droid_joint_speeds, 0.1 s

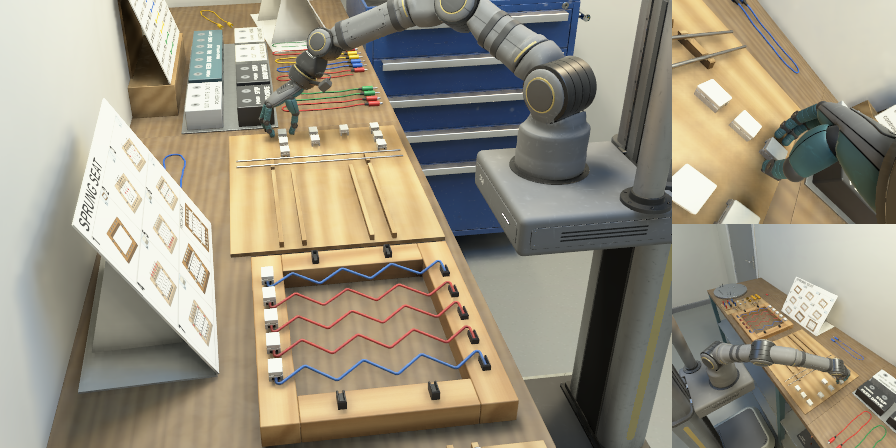R joints 60 60 34 64 -5 34 -45, 556 -332 26, -1 0 -100, 100 -1 -1, 31, tips 13 18 105, 20 61 106, 5 61 105. Torso joints 574. Base. Camera 621 1302 743, -10 -86 -51, -99 12 -2

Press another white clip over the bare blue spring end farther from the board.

[0.00, 0.01, 0.00, -0.01, 0.00, 0.00, -0.01, 0.62, 0.000, 0.000, 0.000, 0.000, 0.000, 0.000, 0.000, 0.000, 0.000, 0.000, 0.000, 0.000, 0.00]
